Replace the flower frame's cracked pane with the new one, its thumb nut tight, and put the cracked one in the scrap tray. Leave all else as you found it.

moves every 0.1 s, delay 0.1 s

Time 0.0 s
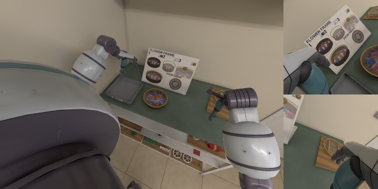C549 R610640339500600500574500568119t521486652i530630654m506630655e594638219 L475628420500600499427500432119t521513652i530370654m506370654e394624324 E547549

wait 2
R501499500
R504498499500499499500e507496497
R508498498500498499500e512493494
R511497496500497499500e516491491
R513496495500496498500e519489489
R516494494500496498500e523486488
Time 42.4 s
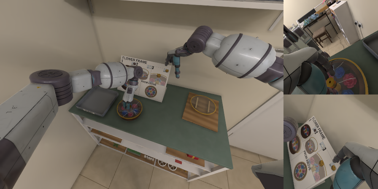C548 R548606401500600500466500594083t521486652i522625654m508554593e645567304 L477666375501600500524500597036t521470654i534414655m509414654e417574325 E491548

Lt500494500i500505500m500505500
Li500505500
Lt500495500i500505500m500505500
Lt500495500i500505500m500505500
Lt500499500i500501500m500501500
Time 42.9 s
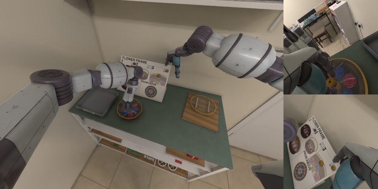C548 R547606401500600500466500594083t521486652i522625654m508554593e645567304 L477666375500600500524500597025t521464654i534420655m509419654e417574325 E491548

L500500500t501495498i499502499m500502499
Lt501489496i499504498m500505497
L500500500500491500500t501487496i499506498m500506497
L499500499500471500500e484506493
L499500499500453500500t501488497i499506499m500506498
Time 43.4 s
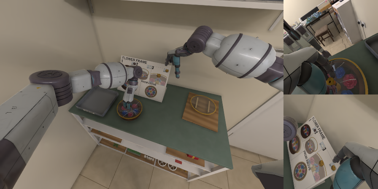C548 R547606401500600500466500594083t521486652i522625654m508554593e645567304 L477666374500600500514500599018t522460652i534423654m509421654e416575325 E491548

L498500499500446499500t501486496i499507498m500507498e459511482
L499501498501444498500t501484496i499508498m499508498
L499501499501444499500t501482494i498508497m499509497e446508472
L499501499500444498500
L500501499501445498500t502482494i498509498m500510497e446502466
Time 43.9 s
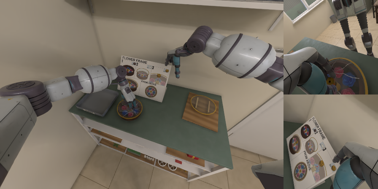C548 R548606401500600500466500594083t521486652i522625654m508554593e645567304 L477666374498600500425498566017t522459652i534423654m508421654e396579316 E491548

L500501499501448498500
L500500499501455498500e461489475
L500501499501461498500e470482483
L500501500502465498500t500482495
L500501500502469499500
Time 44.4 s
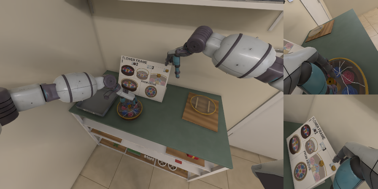C548 R548606402500600500466500594083t521486652i522625654m508554593e645567305 L477666374499600499401499488017t523459653i534423655m509422654e375575303 E491548

L501500499501472499500t499484495i499508497m500507497
L501501499501474499500t499485495i499507497e490498492
L502501499500474499500t499488496i499506498m500506498e490518485
L502501499500472500500i499504499e492537478
L501501499501470500500t501484495i499506498m500507497
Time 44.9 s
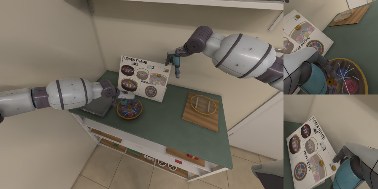C548 R548606401500600500466500594083t521486652i522625654m508554593e645567304 L477667373500600499419499441017t521460653i534424654m509422654e368573298 E491548

L501501499501468500500t501482495m500508497
L502501500501464500500i498507498
L502501500501459501500t502482495m500510497
L502501501501454501500e523538499
L503501501501449501500t502484495m499509497
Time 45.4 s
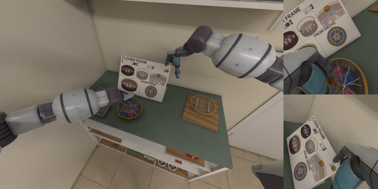C548 R548606401500600500466500594083t521486652i522625654m508554593e645567304 L477666374501600499473499404017t521459653i534424654m509421654e370592290 E491548

L502502502500446502500t501485496i499507498m499508497e544536512
L502502502500445502500t501487496i499505498m500507497
L502502501500451502500m500506497e548521520
L502502500500471502500t501488497i499504499m500505498
L501501500500490503500t501487497i499505499m500507498
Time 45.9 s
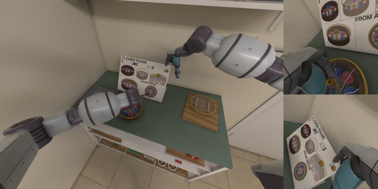C548 R547606402500600500466500594083t521486652i522625654m508554593e644567305 L478667374502600500560499420017t520460653i534424654m509421654e389609295 E491548

Lt502483495i499507498m500510497
Lm500509497
Lt502489497i499505499m500506498
Lt500498500i500501500m500501500
Lt500501500i500499500m500499500
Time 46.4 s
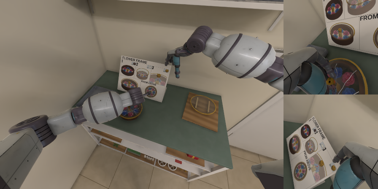C548 R547606402500600500466500594083t521486652i522625654m508554593e645567305 L478667374500600500562500422017t520460653i534424654m509421655e393610297 E491548

Lt500501500
Lt500501500i499499500m500499500
Lt500501500i499498500m500499500
Lt500504500i500496500m500496500
Lt501509500i500492500m500492500
Lt501507500i500491500
Li500495500m500497500
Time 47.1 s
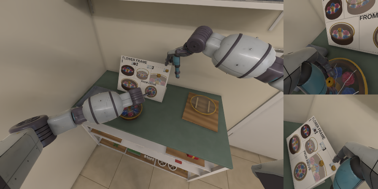C548 R547606401500600500466500594083t521486652i522625654m508554593e645567304 L478667374500600500562500422032t520467653i534417654m509414655e393610297 E491548

Li500499500m500501500
Lm500503500
L500500500500507500500i500501500
L500500499500527500500e472483494
L499499499499546500500
L497499498499554499500e450466485
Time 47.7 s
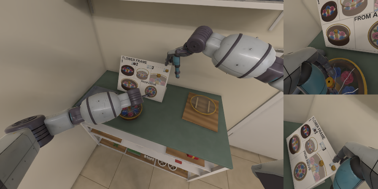C548 R547606401500600500466500594083t521486652i522625654m508554593e644567304 L478667374499600500549500413035t521470653i534414654m509414655e388607296 E491548

L497499498500554498500
L498499499500551498500e464464489
L499499499499548498500
L498499501499542498500
L498500500499536498500
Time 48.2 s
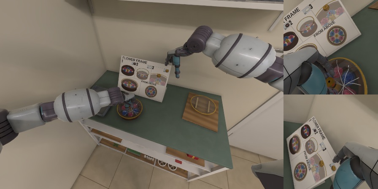C548 R548606402500600500466500594083t521486652i522625654m508554593e645567305 L478667374498600500458499409035t521470653i534414654m509415655e370589292 E491548

L498499501499532498500e496466514
L498499502499530498500e502462519
L498499502499528498500
L499498503499527499500
L499500502499526500500
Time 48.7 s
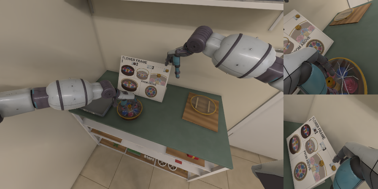C548 R548606401500600500466500594083t521486652i522625654m508554593e645567304 L477667373499600501414500448035t521470653i534414654m509415655e368572298 E491548

L499500501499527500500e512504509
L500500501499530500500
L501499502499534500500e520512513
L500502500499537500500
L501501501499544500500e535510523
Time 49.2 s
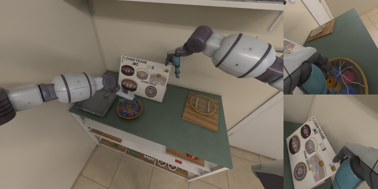C548 R548606402500600500466500594083t521486652i522625654m508554593e645567305 L477666374500600501400500500035t521470653i534414654m509415655e375575303 E491548

L501499502499551501500
L502498503499555501500e554499534
L502501501499556502500
L502500502499556503500e557492530
L502498502499555503500
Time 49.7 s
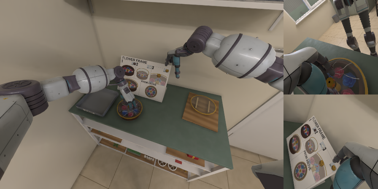C548 R548606401500600500466500594083t521486652i522625654m508554593e645567304 L477666374502600501438500579035t521470653i534414654m509415655e397578316 E491548

L501498502500555503500e549486522
L501500500500552503500
L501499500500534502500
hold
L499500501500502502500
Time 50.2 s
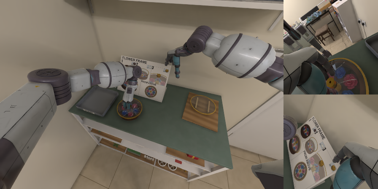C548 R547606402500600500466500594083t521486652i522625654m508554593e644567304 L477666375502600500522499598035t521470653i534414654m509415655e416573326 E491548

hold
Lt500498500i500501500m500502500
Lt500495500i500505500m500505500
Li500508500m500506500
Lt500495500i500504500m500506500
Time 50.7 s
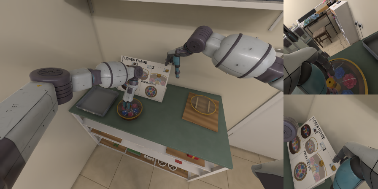C548 R547606401500600500466500594083t521486652i522625654m508554593e645567304 L477666375500600500523500597032t521468653i534416654m509417655e417573326 E491548

L500500500t500496500i500505500m500505500
Lt500496500m500500499
Lt500499500i500501500m500502499
Lt501494498i499502499m500505498
Lt501489496i499505498m500508497
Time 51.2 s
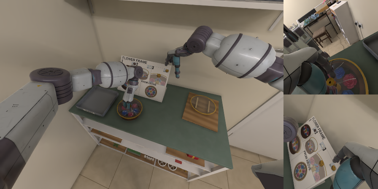C548 R547606401500600500466500594083t521486652i522625654m508554593e645567304 L477666375500600500523500597021t521462653i534422655m509420655e418573326 E491548

Lt501488496m500508497
L500500500500497500500t501488497i499506499m500509497
L499500500500478500500e488503496
L499500499500457500500
L498501499500446499500t501487497i499506498e461510483
L498501499501444499500t501485496i499506498m499509497
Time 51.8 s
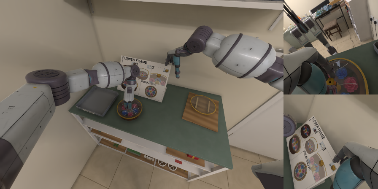C548 R547606401500600500466500594083t521486652i522625654m508554593e644567304 L477666375499600500493500600018t522461653i533424654m509422654e412575324 E491548

L498501499501444499500t501484495i499507497m499510496e447508474
L498501499500444498500
L499501499501444498500t501485495i499506498m500509496e444503468
L499501499501446498500t501484495i499507498m500510496
L499500499501453498500t501483495e458492472
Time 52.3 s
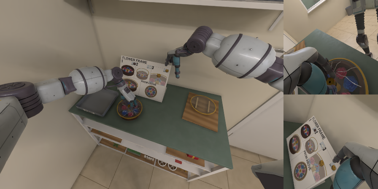C548 R548606401500600500466500594083t521486652i522625654m508554593e645567304 L477666374498600500411498547017t521460652i533424654m508423654e387578311 E491548

L499500499501460497500e468484481
L499501499502465498500
L499501499501469499500e483477493
L500500499501473499500
L500500499501475499500e491485496
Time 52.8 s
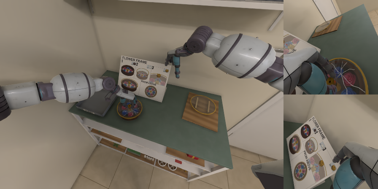C548 R547606401500600500466500594083t521486652i522625654m508554593e645567305 L477666374499600499403499476017t521460652i534424654m509422654e372569303 E491548

L500500498501476499500e490503491
L501501498500475499500e489522484
L501501498500473500500e491538479
L501501498500471500500
L501501498501469500500
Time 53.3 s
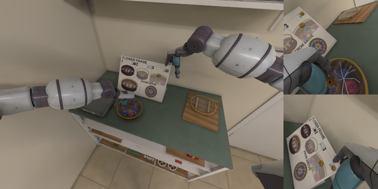C548 R547606401500600500466500594083t521486652i522625654m508554593e645567304 L477666374500600499424499435017t521460652i534424654m508422655e368573297 E491548

L502501499501465501500
L502501499501459501500
L502501499501453501500e522537500
L502501500501449501500
L502501501501446502500t502485496e542535515
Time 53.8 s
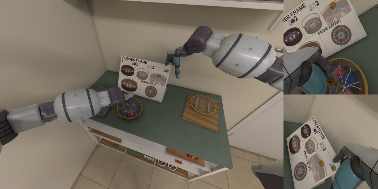C548 R548606401500600500466500594083t521486652i522625654m508554593e645567304 L477666374501600499484499401016t521459652i534424654m509422655e372592292 E491548

L502501501500445502500e550533518
L502501501500453502500e546520520
L502501500500473502500
Lt502486495i499506498m500509496
Lt502486496i499505499
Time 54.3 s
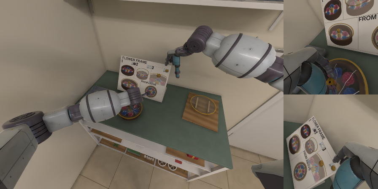C548 R547606402500600500466500594083t521486652i522625654m508554593e644567304 L478666374502600500561499421017t521460653i534424654m508422654e390605299 E491548

Lt502487496m500509497
Lt501492498i499503499m500505498
Lt500499500i500501500m500501500
Lt500501500i500500499m500499500
Li500499500
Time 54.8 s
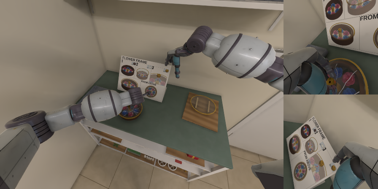C548 R547606402500600500466500594083t521486652i522625654m508554593e645567304 L478666374500600500562500422019t521461653i534423654m509421655e392605299 E491548

Lt500501500m500499500
Lt500501500i500499500
Lt500504500i500496500m500496500
Lt500507500i500492500m500493499
Li500492500m500493499
Li500496500m500497500
hold
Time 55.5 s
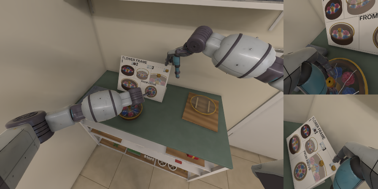C548 R547606401500600500466500594083t521486652i522625654m508554593e645567304 L478667374500600500562500421033t521468653i534415654m509414654e392605299 E491548

hold
L500500500500508500500
L499500499500529500500e472481494
L498500499500547500500
L497499498500554500500e452465484
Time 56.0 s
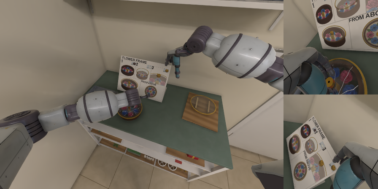C548 R547606401500600500466500594083t521486652i522625654m508554593e644567304 L478667374499600500539500408035t521469653i534414654m509414654e387602298 E491548

L498499497499554499500
L498499499499551498500e466464490
L498500499499547497500
L498499501499541497500
L498498501500534498500e493465508
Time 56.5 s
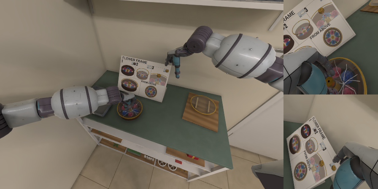C548 R548606401500600500466500594083t521486652i522625654m508554593e645567304 L478667373498600500450499413035t521469653i534414654m509414654e369584294 E491548

L498499501500530498500
L498499501499529498500e505461518
L498500502499527499500
L498499503499524500500
L499501502499523500500
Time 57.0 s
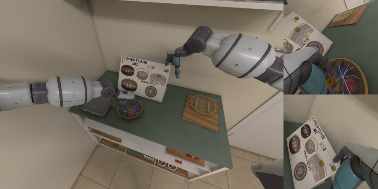C548 R547606402500600500466500594083t521486652i522625654m508554593e645567304 L477667374499600501413500451035t521469653i534414654m509414654e369566301 E491548

L500500501499524500500e506521500
L499500500499527500500
L499501500499532500500
L500499502499536500500
L501501502499542500500
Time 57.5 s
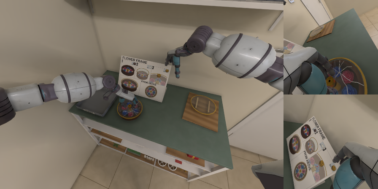C548 R548606401500600500466500594083t521486652i522625654m508554593e645567304 L477666374500600501400500501035t521469653i534414654m509414654e374574302 E491548

L501501502499549501500e542508527
L501500502499553501500
L501499502499555502500e556495534
L501500501499556502500
L502499502500556503500e555488528
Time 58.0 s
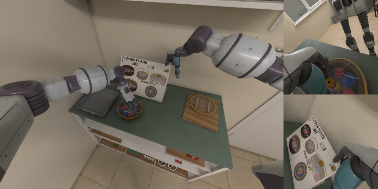C548 R547606401500600500466500594083t521486652i522625654m508554593e645567304 L477666374502600501440501580035t521469653i534414654m509414654e394579315 E491548

L502500501500555503500
L501499501500555503500e544485520
L501499501500542503500
L500499501500520503500
hold
